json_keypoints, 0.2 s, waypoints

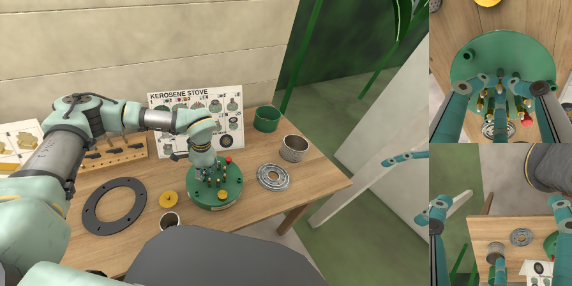R 378 -401 298, 0 0 -100, 1 100 0, 142, tips 0 -82 147, 71 41 147, -71 41 147. L 452 126 105, 0 0 -100, 60 80 0, 8, tips 0 11 146, 11 -6 146, -11 -7 146. Base. Camera 105 14 644, 68 14 -72, 20 -98 0
{"right": {"points": [378.5, -401.0, 417.6, 377.5, -482.3, 297.8, 378.9, -320.2, 297.5], "thumb": [0.0, -81.8, 146.7], "index": [70.7, 40.8, 146.7], "middle": [-70.8, 40.7, 146.7]}, "left": {"points": [452.7, 126.0, 225.0, 460.7, 137.1, 105.0, 444.0, 114.7, 105.1], "thumb": [0.0, 10.6, 145.9], "index": [10.6, -5.8, 145.8], "middle": [-11.4, -6.7, 146.0]}, "base": [0.0, 0.0, 0.000]}

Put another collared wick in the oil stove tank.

{"right": {"points": [378.6, -401.3, 417.4, 378.2, -482.4, 297.4, 378.4, -320.3, 297.4], "index": [70.7, 40.7, 146.8]}, "left": {"points": [452.7, 125.9, 217.0, 458.3, 134.0, 97.0, 446.4, 117.9, 97.0], "thumb": [1.0, 3.6, 142.8], "index": [2.6, -0.8, 140.9], "middle": [-4.3, -0.9, 141.9]}, "base": [-0.1, 0.3, -0.001]}
